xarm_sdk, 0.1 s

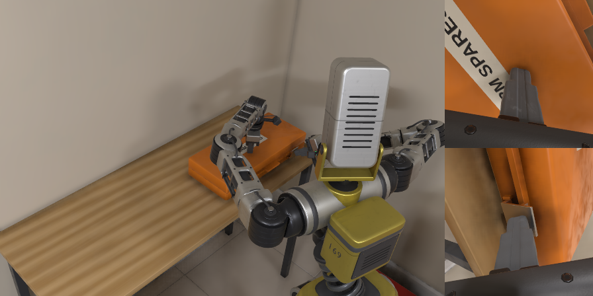R 488 -257 52, 79 22 -57, 55 16 82, 0. L 544 -69 92, 11 -7 -99, -84 52 -13, 0. Base. Camera -612 801 1208, 66 -43 -61, -50 -86 6
right.set_servo_cartesian([487.8, -257.1, 52.3, 124.6, 0.2, 105.7])
right.set_gripper_position(0)
left.set_servo_cartesian([544.0, -68.9, 91.7, -172.7, 0.1, -121.8])
left.set_gripper_position(0)
base.move(0.0, 0.0, 0.0)

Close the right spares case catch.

right.set_servo_cartesian([492.5, -256.0, 54.8, 124.7, 0.2, 105.8])
right.set_gripper_position(4)
left.set_servo_cartesian([544.0, -68.9, 80.7, -173.0, 0.1, -121.8])
base.move(0.2, 0.0, 0.0)
